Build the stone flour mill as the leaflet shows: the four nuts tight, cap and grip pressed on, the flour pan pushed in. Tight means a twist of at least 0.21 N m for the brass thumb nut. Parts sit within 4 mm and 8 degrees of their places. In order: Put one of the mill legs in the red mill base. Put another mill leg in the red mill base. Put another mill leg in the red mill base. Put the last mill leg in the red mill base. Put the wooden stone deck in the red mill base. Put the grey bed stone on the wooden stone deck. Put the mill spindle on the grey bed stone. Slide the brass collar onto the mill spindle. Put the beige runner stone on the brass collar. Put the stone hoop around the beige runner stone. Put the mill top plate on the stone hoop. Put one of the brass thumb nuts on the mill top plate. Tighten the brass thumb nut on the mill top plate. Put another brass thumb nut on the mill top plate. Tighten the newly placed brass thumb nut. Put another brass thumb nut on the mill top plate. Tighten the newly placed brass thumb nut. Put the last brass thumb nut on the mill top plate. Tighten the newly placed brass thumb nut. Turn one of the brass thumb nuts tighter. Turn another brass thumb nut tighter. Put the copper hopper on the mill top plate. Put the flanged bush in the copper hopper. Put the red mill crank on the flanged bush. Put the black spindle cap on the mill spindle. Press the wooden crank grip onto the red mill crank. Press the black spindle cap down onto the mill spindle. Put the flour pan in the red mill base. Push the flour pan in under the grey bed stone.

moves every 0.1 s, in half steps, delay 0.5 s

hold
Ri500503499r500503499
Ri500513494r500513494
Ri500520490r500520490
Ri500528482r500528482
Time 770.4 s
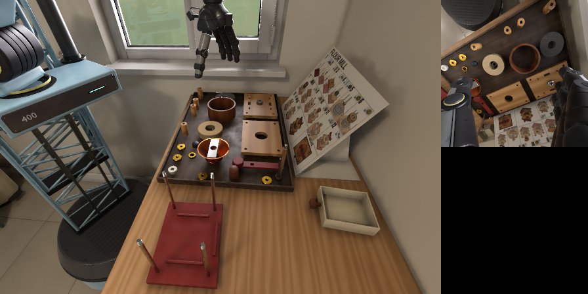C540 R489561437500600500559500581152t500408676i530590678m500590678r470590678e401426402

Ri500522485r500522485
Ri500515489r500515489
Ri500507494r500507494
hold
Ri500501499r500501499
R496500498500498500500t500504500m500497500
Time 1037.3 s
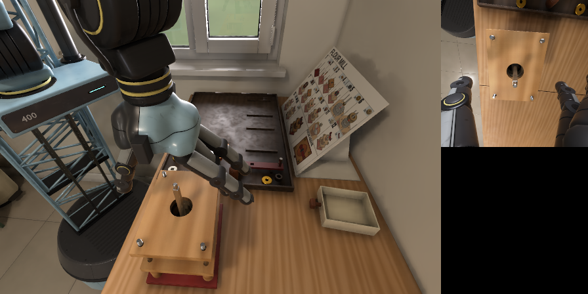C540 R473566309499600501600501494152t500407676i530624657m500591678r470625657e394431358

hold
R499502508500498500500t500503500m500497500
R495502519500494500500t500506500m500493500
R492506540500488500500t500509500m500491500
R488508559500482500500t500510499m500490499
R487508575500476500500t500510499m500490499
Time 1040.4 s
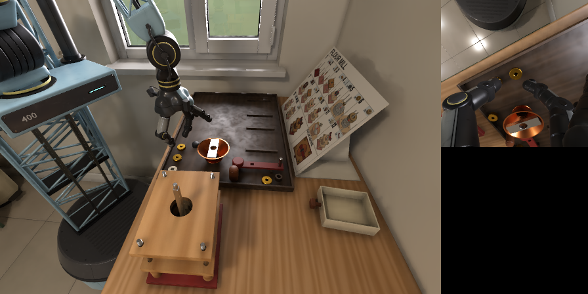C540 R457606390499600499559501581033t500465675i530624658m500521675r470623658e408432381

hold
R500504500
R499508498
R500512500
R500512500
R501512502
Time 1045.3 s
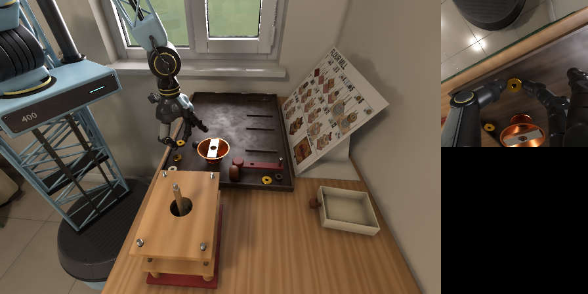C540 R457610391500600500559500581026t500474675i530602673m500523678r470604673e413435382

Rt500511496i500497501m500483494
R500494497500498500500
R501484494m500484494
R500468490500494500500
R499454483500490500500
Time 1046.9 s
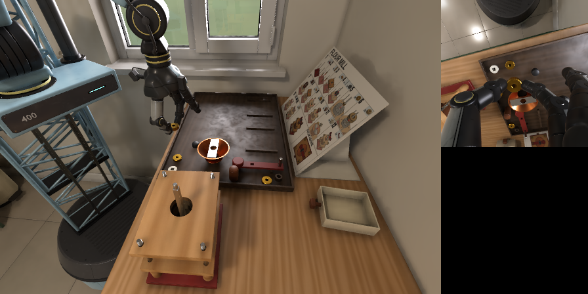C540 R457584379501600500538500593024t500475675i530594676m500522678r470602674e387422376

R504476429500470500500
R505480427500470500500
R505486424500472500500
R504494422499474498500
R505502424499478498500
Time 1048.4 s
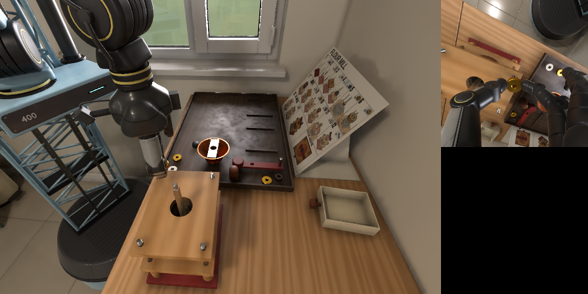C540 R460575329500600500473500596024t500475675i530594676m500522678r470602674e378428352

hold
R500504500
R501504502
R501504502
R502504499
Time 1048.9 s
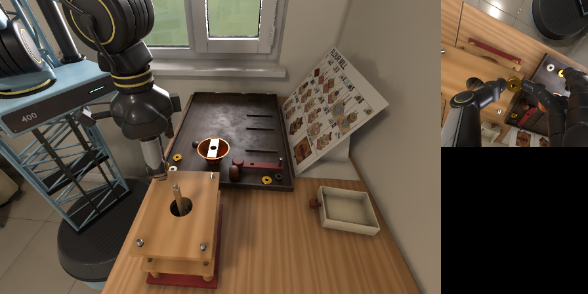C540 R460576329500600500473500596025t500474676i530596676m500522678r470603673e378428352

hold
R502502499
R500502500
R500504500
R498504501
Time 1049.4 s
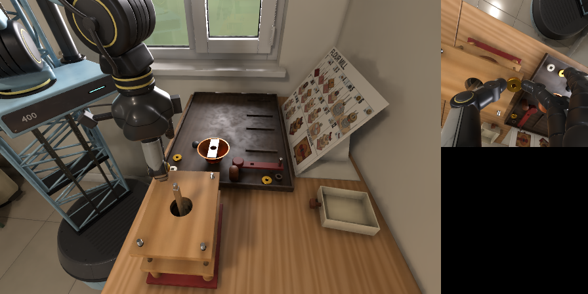C540 R461577330500600500473500596025t500474676i530597675m500522678r470604673e379428351

R500498500
R500498500t500505498
Ri500499501
Ri500498501
Rr500504497
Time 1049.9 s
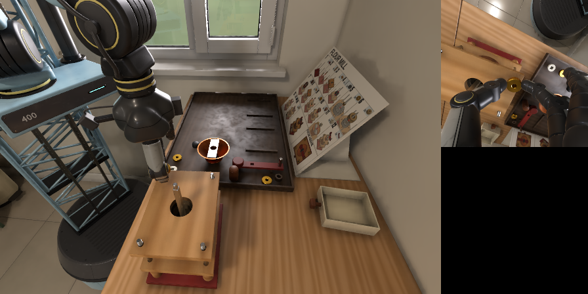C540 R461577329500600500473500596025t500474676i530597675m500522678r470604673e379429351

hold
hold
R497500500t500505499i500501499r500506496
hold
R496498498
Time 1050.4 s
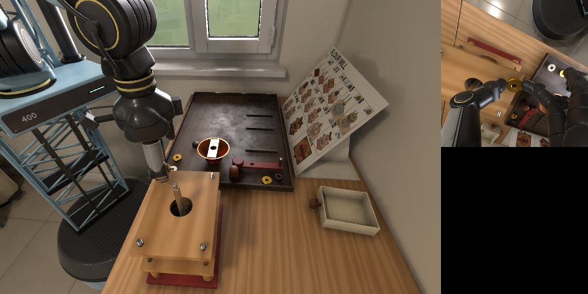C540 R461577329500600500473500596025t500474675i530596676m500522678r470604673e379429351

R496500498i500502499m500493498
R497500500
hold
hold
hold
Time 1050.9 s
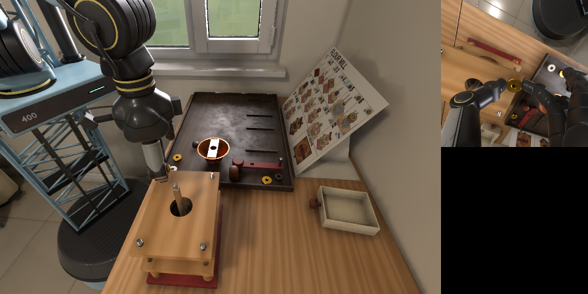C540 R461577329500600500473500596025t500474675i530595676m500522678r470604673e379429351

R498500501
R500502503
R501502502
hold
hold
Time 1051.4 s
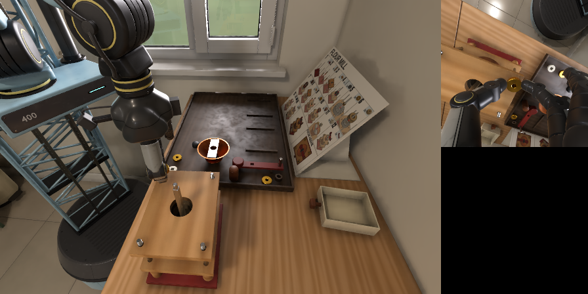C540 R460577329500600500473500596025t500474676i530597675m500522678r470605672e379429351

R500502500
R500504500
R500504500
R499502498
R499502498
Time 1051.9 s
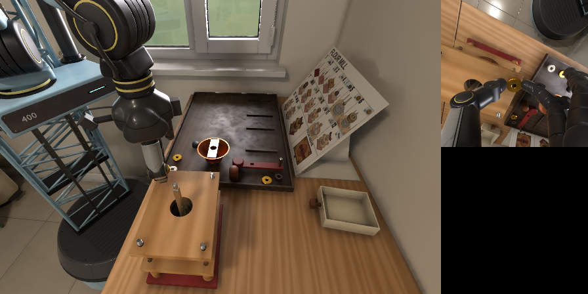C540 R460578329500600500473500596025t500474676i530597675m500522678r470605672e379429351

R499504498
R500504500
R500504500
R500498500t500504499i500500501
hold
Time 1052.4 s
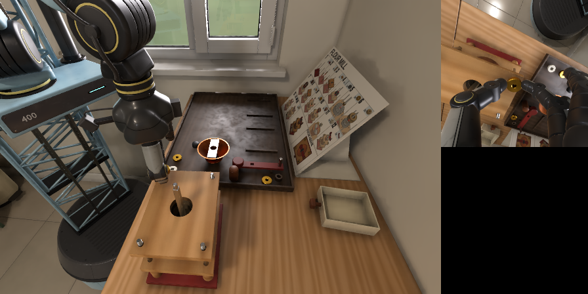C540 R460578329500600500473500596025t500474676i530597675m500522678r470605672e379429350

hold
Rm500492497
hold
hold
Ri500501499m500493498r500505497
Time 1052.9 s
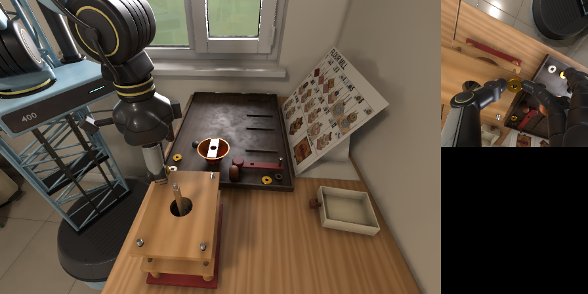C540 R460579329500600500473500596025t500474676i530597675m500523678r470605672e380429350

Rt500503499i500503498m500494498r500506496
Ri500505497r500507495
Ri500506497m500495498r500506496
Rt500502499i500506497
Ri500505497r500506496
Ri500504498m500495499
Ri500503498r500503498
hold
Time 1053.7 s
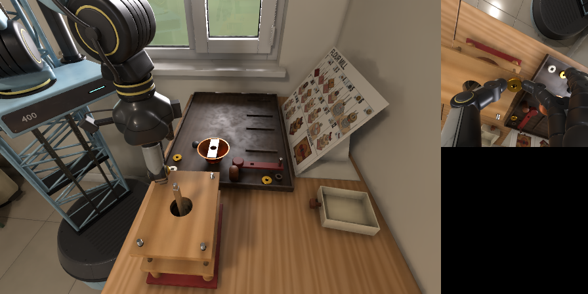C540 R460579329500600500473500596025t500474676i530599674m500523678r470608670e380429350

Ri500502499r500502498
Ri500502499
hold
Rr500497502
hold
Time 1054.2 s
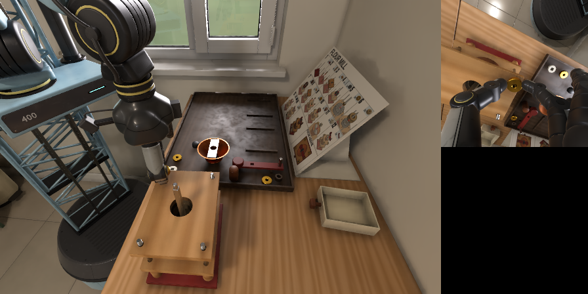C540 R460579329500600500473500596026t500474675i530607670m500523678r470614666e380429350

hold
Rr500497502
hold
hold
hold
hold
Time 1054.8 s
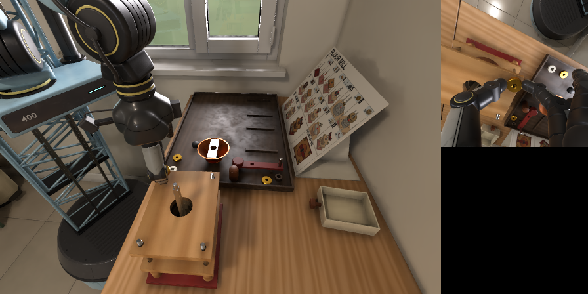C540 R460579329500600500473500596026t500474675i530609669m500523678r470613666e380429350

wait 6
R499500498500504500500
R499500498500516500500
R500500500500526500500
R500500500500532500500m500494498r500499501
R500500500500532500500t500503500i500498501m500493498r500497501
R500500500500534500500t500504499i500497502m500492497r500496502
R502500499500532500500i500495503m500490497r500495503
R502498499500532500500t500505499i500493504r500492505
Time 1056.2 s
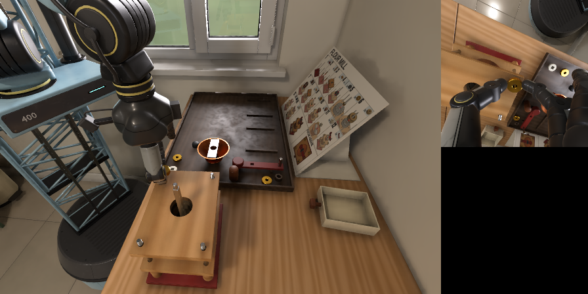C540 R460579329500600500480500598026t500474675i530609669m500524678r470610668e380429351

R500498500500532500500m500489497r500492505
R500498500500532500500i500494503r500494503
R502498499500532500500i500495502m500489496
R500500500500532500500i500496502r500498501
R500500500499532498500i500496502r500497501
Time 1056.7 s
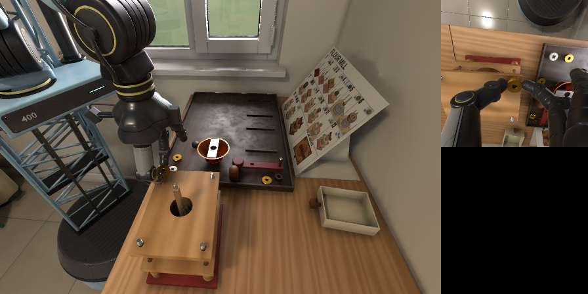C540 R460579330500600500509500600025t500475675i530605671m500523678r470606671e381428354

R499500498499532498500
R500498500500532500500
R500498500501534502500
R500500500500534500500
R500500500500532500500
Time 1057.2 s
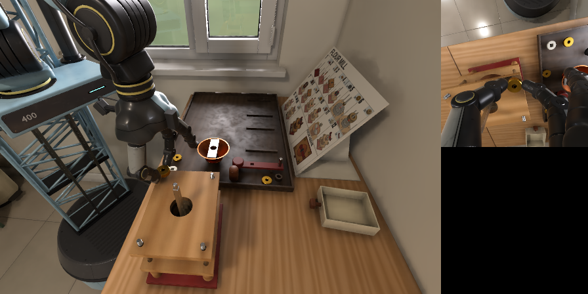C540 R460579330500600500537500593024t500475676i530597675m500523678r470598675e383427356

R499498498500526500500
R499498498500514500500
hold
hold
R500500497500502500500
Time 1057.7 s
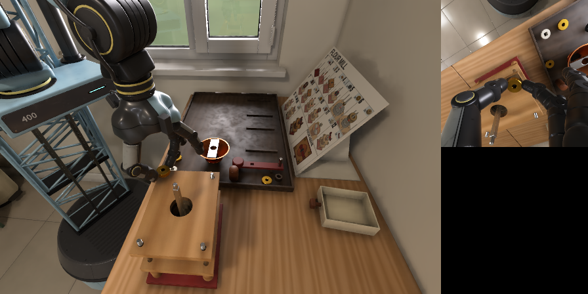C540 R460579330500600500563500578024t500475676i530595676m500523678r470595676e384427359

R499500498500522500500
R500500500500546500500
R500498500500562500500
R500498500500566500500
R500498500500566500500
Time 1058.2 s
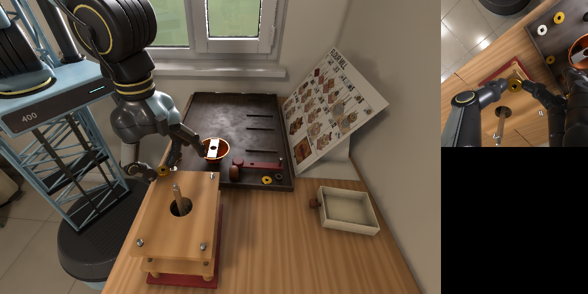C540 R460579330500600500570500572024t500476676i530595676m500523678r470595676e385427360

R500498500500566500500
R498498501500566500500
R498500501500566500500
R498500501500566500500i500499500m500489497r500499500
R499500498500566500500
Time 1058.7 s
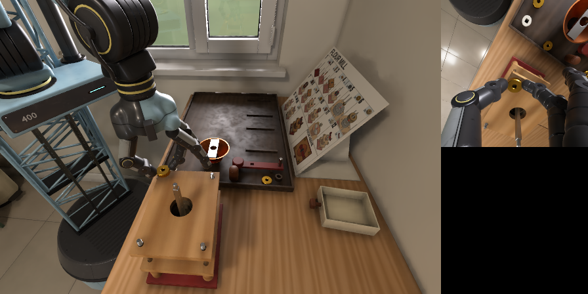C540 R460579331500600500594500534024t500476675i530595676m500523678r470595676e387426364

R499500498500566500500
R497500500500568500500
R497500500500568500500
R497500500500568500500
R497500497500568500500m500488496
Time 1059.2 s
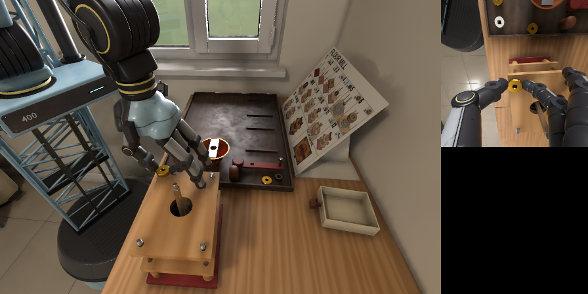C540 R461579331500600500597500476024t500476675i530594676m500524678r470595676e390426368

R495500497500486500500t500505498m500490497
Rt500505499
R488502489m500496500
R493504495t500502500i500501500m500497500
R495506497t500501500i500505498r500505498
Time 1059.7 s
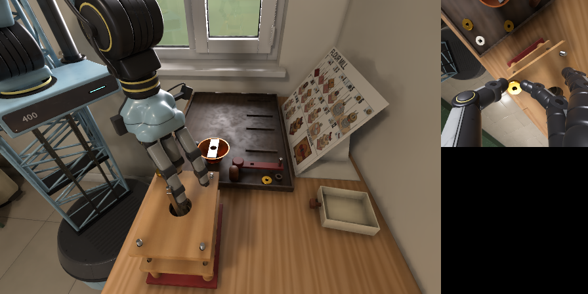C540 R463578332500600499569499427016t500478675i530594676m500518677r470597675e393426373

R499500498500500500500i500504498m500498499r500503499
Rt500501500i500499500m500499500r500501500
Rt500499500i500497501m500501500r500498501
hold
Rt500499500m500502500
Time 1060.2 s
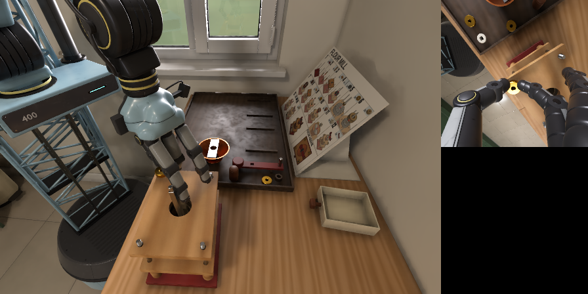C540 R462578332501600499576499435012t500480675i530595676m500515676r470595676e393425373

Rt500499500m500502500
Rt500495500i500501500m500506500r500501499
Rt500490500i500513493m500510501r500509495
Rt500487500i500520489m500510501r500523486
Rt500490501i500520488m500508501r500521488
Rt500497501i500517488r500526481
Rt500501501i500511491r500514489
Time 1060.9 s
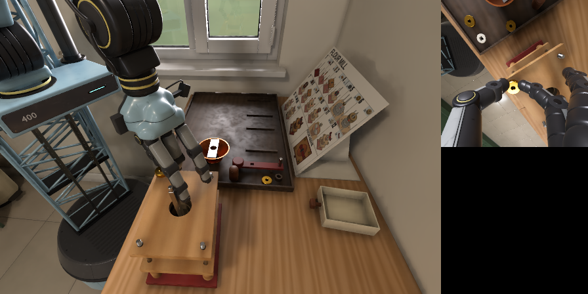C540 R462578332501600499576499435015t500478675i530595676m500517676r470596676e392425373

Rm500501501r500506495
Ri500504497r500499501
Ri500502498
Rr500499501
hold
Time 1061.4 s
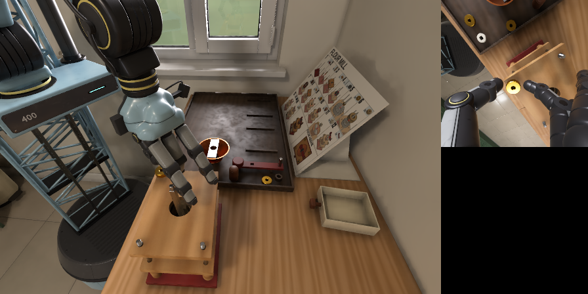C540 R462578331501600499576499436038t500466675i530617664m500528677r470619662e392425373

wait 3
R500500500500492500500
R499500498500472500500
R496500495500452500500
R495500494500442500500
R496500495500440500500
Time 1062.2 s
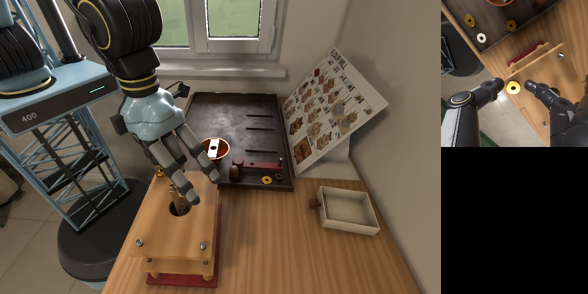C540 R462578331501600499576499436037t500469676i530624657m500529678r470625657e393425373

R497500497500438500500
R497500497500438500500
R499500496500438500500
R499500496500436500500
R499500498501438502500
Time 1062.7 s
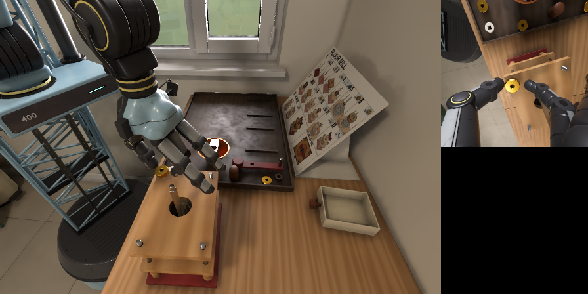C540 R461578331501600499594499465037t500469676i530624657m500529678r470625657e391425371

R497500500501458502500
R499500498500482500500
hold
R498498501
hold
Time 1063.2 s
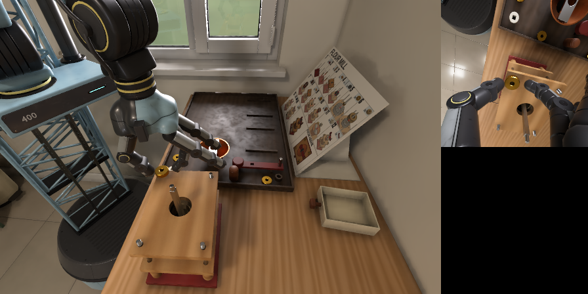C540 R461578330501600500598499522037t500469676i530624657m500529678r470625657e388426366

hold
hold
Rt500503500m500497500
Rt500505500m500494500
Rt500505500
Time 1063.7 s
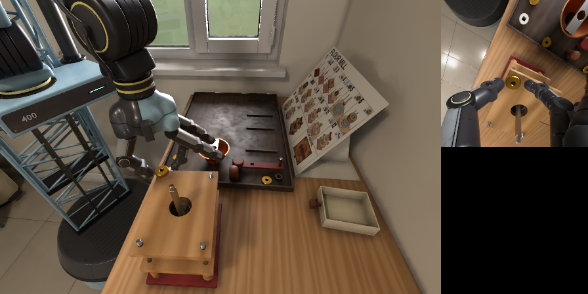C540 R461578330501600500594499534037t500469676i530624657m500529678r470625657e387426364

Rt500505500m500494500
Rt500505500m500494500
Rt500499500m500494500
R501500502t500501499m500498499
Rt500504499i500498502m500494498r500499501
Rt500508498i500495505m500491496r500495505
Ri500493506m500490496r500490508
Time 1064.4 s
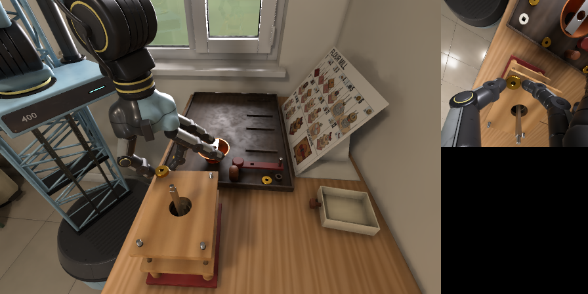C540 R461578330501600500594499534027t500473676i530624657m500523678r470625657e387426364

Rt500506498i500492506m500493497
Ri500492506m500494498r500492506
Ri500492506r500492505
Ri500492505r500493505
hold
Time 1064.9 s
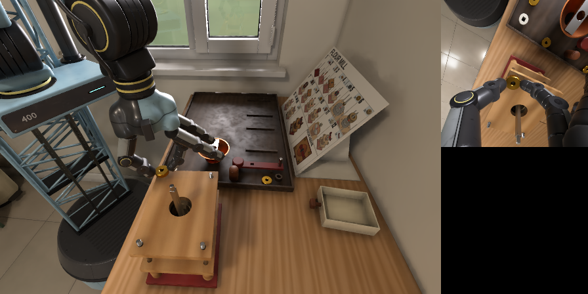C540 R461578330501600500594499534023t500473676i530623658m500520678r470624658e387426364

Ri500496502r500496503
hold
Ri500499501r500499500
hold
hold
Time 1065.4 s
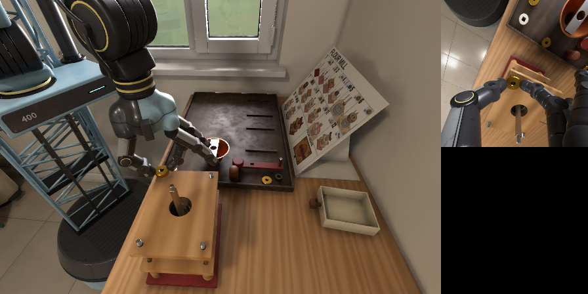C540 R461578330501600500594499534022t500474676i530611668m500519678r470610668e387426364

Rr500499500
R500500500
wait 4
R500500500500502500500
R500500500500512500500
R500500500500520500500
R500502500500522500500
R499502498500522500500
R499500498500522500500
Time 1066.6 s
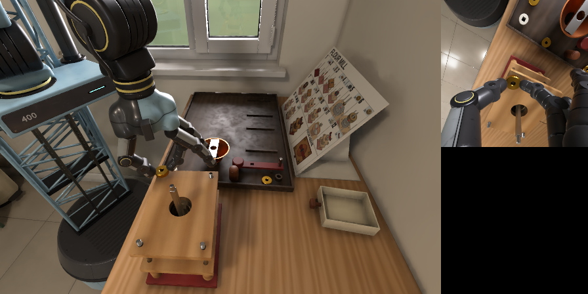C540 R461578330501600500594499534022t500474676i530606670m500519678r470605670e387426364

R500500500500522500500
R500500500500524500500
R499502498500524500500
R498500501500522500500
R498500501500522500500
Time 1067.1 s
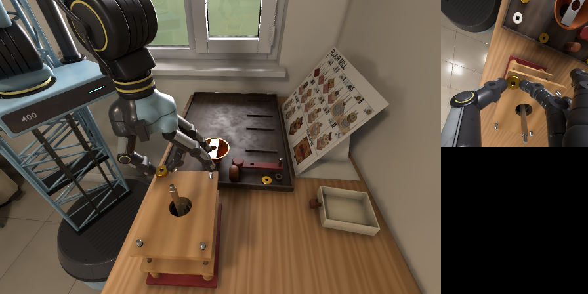C540 R461578330501600500598499520021t500475675i530606670m500519677r470605670e388426365

R500500500500522500500
R500502500500522500500m500494498
R500500500500522500500t500502500
R500500500500522500500
R500500500500524500500
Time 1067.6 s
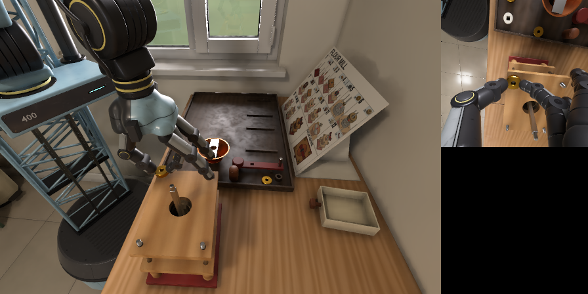C540 R461577330501600500600499499019t500476675i530606670m500518677r470605670e388425367

R500500500500524500500t500503500
R500500500500522500500
R500502500500522500500t500503499
R500500500500522500500t500503499m500495499
R499500498500522500500
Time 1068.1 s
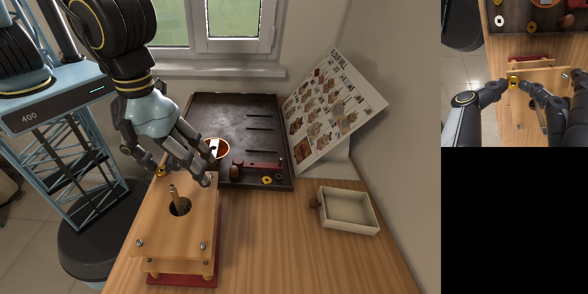C540 R461577330501600500598499479017t500477675i530606670m500517677r470605670e389425369

R499500498500522500500t500503499
R500500500500522500500t500503499i500499500m500495499
R500500500500524500500t500504499i500497502m500494498r500498502
R497500500500520500500t500504499i500494503m500493498r500495503
Ri500493504r500493504
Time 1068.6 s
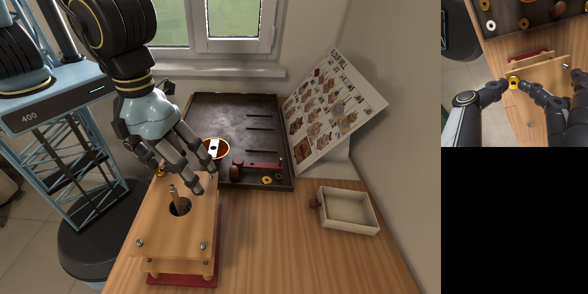C540 R461577330500600500591499460015t500477675i530606670m500516676r470605670e390425371

Ri500494503r500493503
R497502500500500500500i500495503r500494503
Ri500496502r500495503
R497502500500510500500r500496502
R500500500500534500500i500498501r500496502
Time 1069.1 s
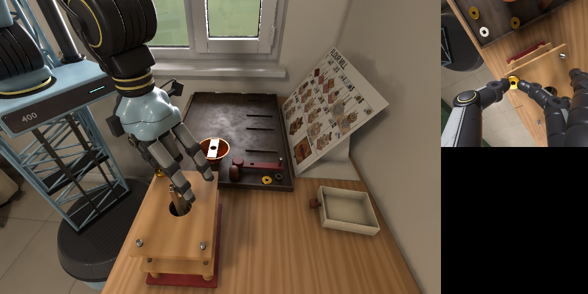C540 R461577330501600500582499442011t500480674i530604672m500515677r470604672e391425372

R500500500500556500500
R497500500500494500500i500499500
R494500499t500503500m500494498
Rt500502500m500495499
Rt500503500i500501499m500493498r500499500
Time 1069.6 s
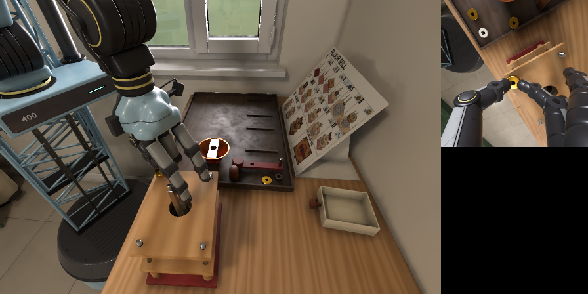C540 R461576330501600499580499440010t500482674i530596676m500514677r470599674e391425372

Rt500503499i500501500r500499501
R500500500500500500500
Rt500499500i500506497m500498499r500504498
Rt500493501i500517491m500508501r500512493
Rt500488501i500522486m500515501r500523485
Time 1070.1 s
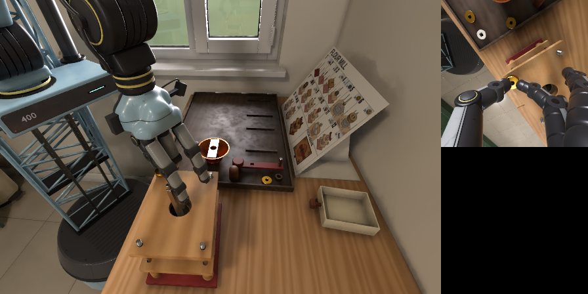C540 R461576330501600499578498437007t500482674i530595676m500513677r470597675e391425373

Rt500487501i500520486m500516501
Ri500513490m500511501r500515489
Ri500509493r500509493
Rt500498500
hold
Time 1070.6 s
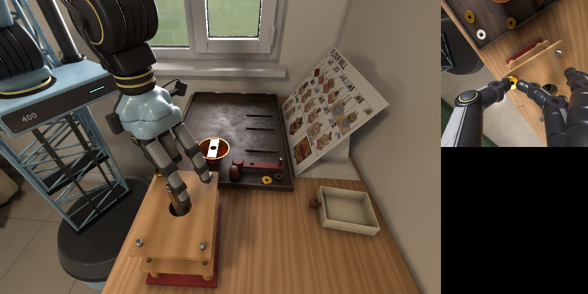C540 R461576330501600499578498437009t500481675i530602673m500513677r470601673e391425373

hold
hold
hold
hold
hold
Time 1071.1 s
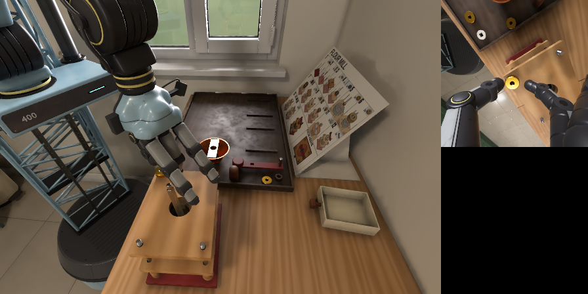C540 R461576330501600499578498437037t500469676i530625657m500529678r470625657e391425373

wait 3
R499500498500488500500
R497500500500466500500
R497500500500446500500
R497500500500438500500
R496500498500438500500
R496500498500438500500
R499498498500438500500
R500500500500436500500
R500500500501436502500
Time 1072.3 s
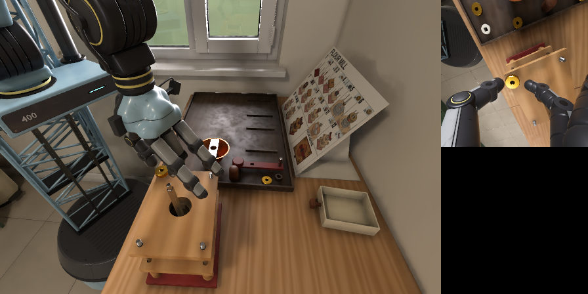C540 R461576330501600499589498455037t500469676i530625657m500529678r470625657e390425372

R500500500501444502500
R500500500500468500500
hold
R498500501
R498500501500500500500
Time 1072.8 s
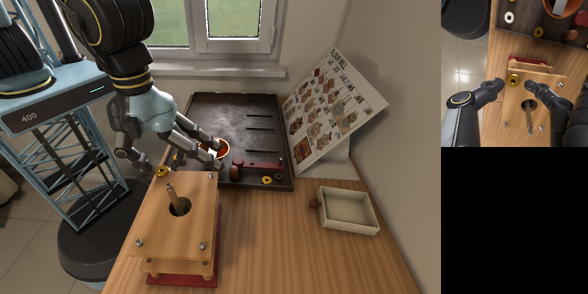C540 R461576329502600499599498510037t500469676i530625657m500529678r470625657e387425367

hold
hold
hold
Rt500502500m500497500
Rt500505500m500495500
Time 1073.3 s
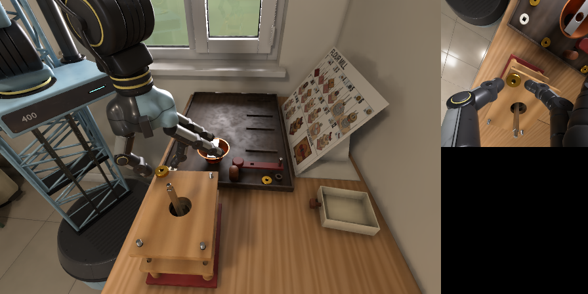C540 R460576329501600500593499536037t500469676i530625657m500529678r470625657e386425365

Rm500495500
Rt500505500m500495500
Rt500505500m500495500
Rt500505500m500495500
Rt500505500m500495500
Rt500505500m500495500
Rt500505500m500495500
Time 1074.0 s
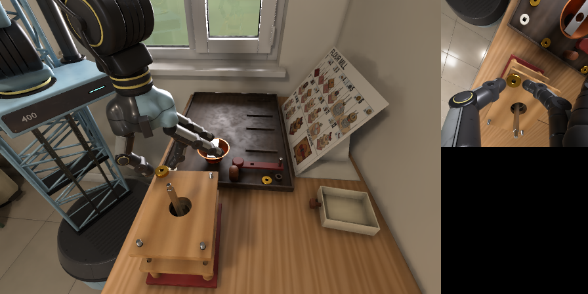C540 R460576330501600500593499536029t500472676i530625657m500525678r470625657e386425365

Rt500505500m500494500
Rt500505500m500494500
Rt500505500m500494499
Rt500505500m500493499
Rt500505500m500493499
